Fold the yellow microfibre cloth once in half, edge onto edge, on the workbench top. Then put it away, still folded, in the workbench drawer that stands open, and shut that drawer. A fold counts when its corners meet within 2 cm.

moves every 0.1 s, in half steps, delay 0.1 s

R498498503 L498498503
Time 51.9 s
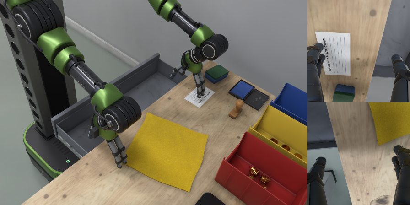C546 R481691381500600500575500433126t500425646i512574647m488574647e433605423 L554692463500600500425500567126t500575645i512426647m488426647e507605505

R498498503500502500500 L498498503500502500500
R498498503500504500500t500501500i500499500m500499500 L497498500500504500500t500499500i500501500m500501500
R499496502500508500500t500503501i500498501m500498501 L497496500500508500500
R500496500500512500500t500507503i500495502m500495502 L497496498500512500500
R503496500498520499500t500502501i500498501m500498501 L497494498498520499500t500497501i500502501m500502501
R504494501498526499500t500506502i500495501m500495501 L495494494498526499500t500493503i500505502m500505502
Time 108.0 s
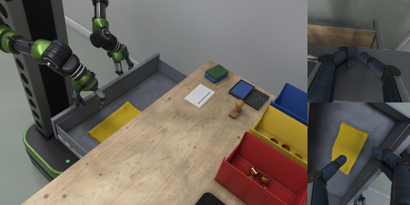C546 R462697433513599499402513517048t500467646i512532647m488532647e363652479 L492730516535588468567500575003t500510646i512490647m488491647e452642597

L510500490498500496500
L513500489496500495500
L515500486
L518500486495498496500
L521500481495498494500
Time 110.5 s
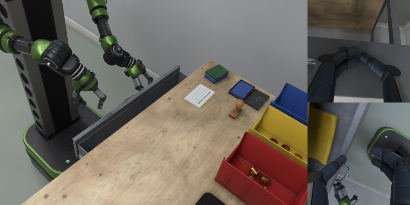C546 R461697433513599499402513517048t500467646i512532647m488532647e363652479 L520732492556566450566500575003t500510646i512490647m488491646e447651573

L531498471491500491500
L531498471491500491500
L532500469493500490500m500498501
L531500471493500490500
L531502471493498492500
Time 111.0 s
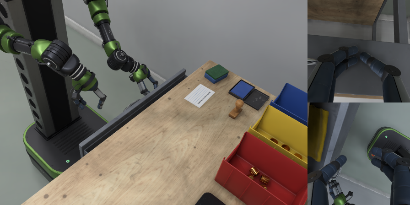C546 R461697433513599499402513517048t500467646i512532647m488532647e363652479 L527732486560559446567500575003t500510646i512490647m488491646e449653567

L532502474493500492500
L532502474491500491500m500497502
L532500474491500491500
L530500472491500491500
L531500471493500492500
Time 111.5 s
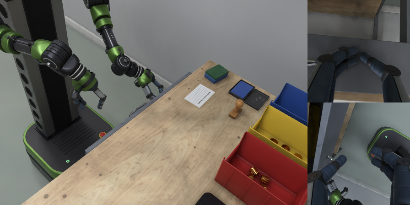C546 R461697433513599499402513517048t500467646i512532647m488532647e363652479 L533732480563552443567501575003t500510646i512490647m488490647e452654560

L531500471493500492500
L530500472493498492500
L528500476493498492500
L524500478495500494500
L521500481496500495500
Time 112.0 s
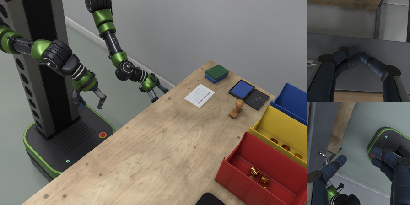C546 R462697432513599499402513517048t500467646i512532647m488532647e363652479 L539732474566546441566501575003t500510646i512490647m488490647e455655553

L520500483498500496500
L516498485
L515498486
L513498489
L510500490
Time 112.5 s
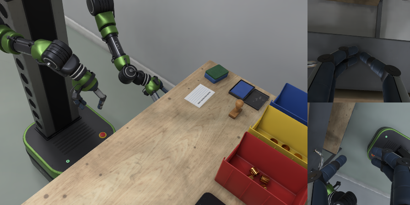C546 R462697432513599499402513517048t500467646i512532647m488532647e363652479 L543732471567544440567500575003t500510646i512490647m488490647e458655549

L506500495
L504498495
Lm500497500
hold
hold
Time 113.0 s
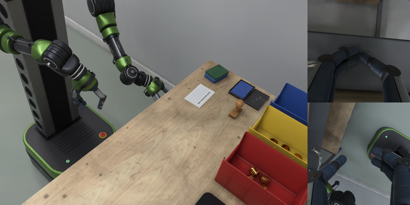C546 R462697432513599499402513517048t500467646i512532647m488532647e363652479 L544732470567544440566500575003t500510646i512490647m488490647e459655548

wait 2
L502500497
L505500494
L509498491m500498502
L511498491
L511498491
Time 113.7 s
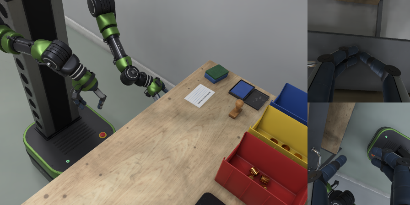C546 R461697433513599499402513517048t500467646i512532647m488532647e363652479 L545732469567543440566500575003t500510646i512490647m488490646e459655547

L511500491
L510500490
L510500490
L510500490
L509500491m500498501
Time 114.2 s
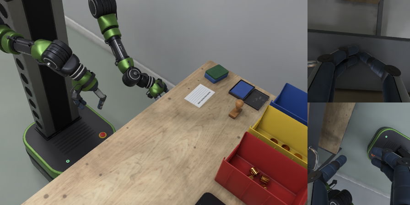C546 R462697432513599499402513517048t500467646i512532647m488532647e363652479 L547732467567543440567500575003t500510646i512490647m488490647e461654544

L506500495m500499500
L505500496m500501499
L504498498m500502499
L504498498
L504498498
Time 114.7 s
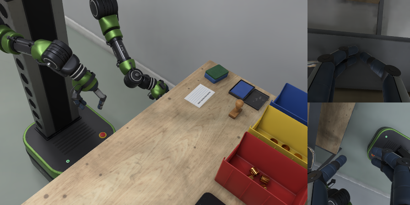C546 R462697432513599499402513517048t500467646i512532647m488532647e363652479 L549732465567544440566500575003t500510646i512490647m488489647e463654542

L504500498
L504500498
L502498497
L502498497
L505498496
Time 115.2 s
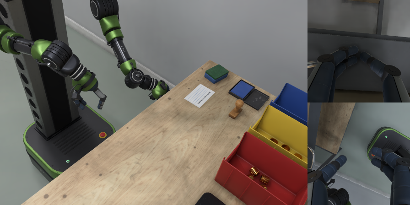C546 R462697432513599499402513517048t500467646i512532647m488532647e363652479 L550732465567544440566500575003t500510646i512490647m488490647e463654541

L506498495
L508498493
L509498491
L500500500m500499501
L499498502
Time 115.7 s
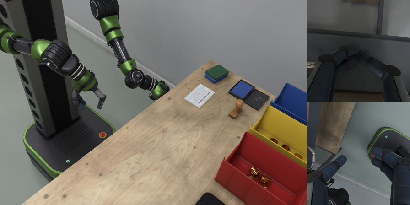C546 R461697433513599499402513517048t500467646i512532647m488532647e363652479 L550732465567544440567500575003t500510646i512490647m488491646e463654541

hold
Lm500499501
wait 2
L499498502
L495498504
L487498511
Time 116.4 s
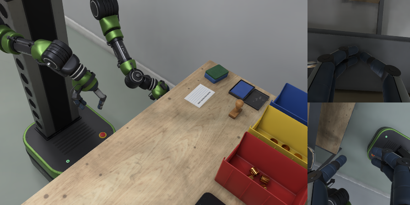C546 R462697432513599499402513517048t500467646i512532647m488532647e363652479 L550732465567544440566500575003t500510646i512490647m488491646e463654541

L480498517m500499501
L471496526m500499500
L466492532t500502500i500498500m500498500
L461492536m500499499
L458492536t500504500i500496500m500497500
